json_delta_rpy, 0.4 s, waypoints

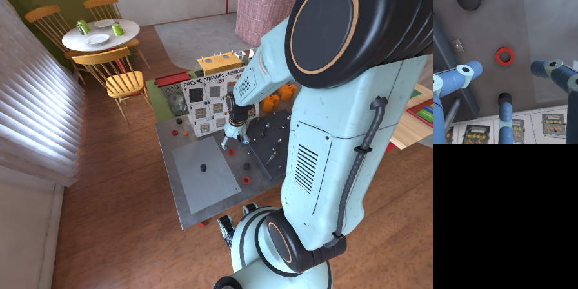R 358 -34 908, -1 0 -100, 67 74 -1, 65, tips 0 -40 147, 35 21 147, -36 21 147. Base. Camera 38 183 1489, 49 -21 -85, -38 -92 0

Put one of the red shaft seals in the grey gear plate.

{"arm": {"position": {"x": 0.7, "y": -0.8, "z": -32.9}, "rotation": {"roll": 0.1, "pitch": -0.4, "yaw": -2.8}, "grip": 0.36, "thumb": {"thumb_x": 0.0, "thumb_y": 7.5, "thumb_z": -1.0}, "index": {"index_x": -7.2, "index_y": -3.6, "index_z": -1.0}, "middle": {"middle_x": 7.2, "middle_y": -3.6, "middle_z": -1.0}}, "base": {"forward": -0.8, "left": 0.0, "turn_left": 0.0}}
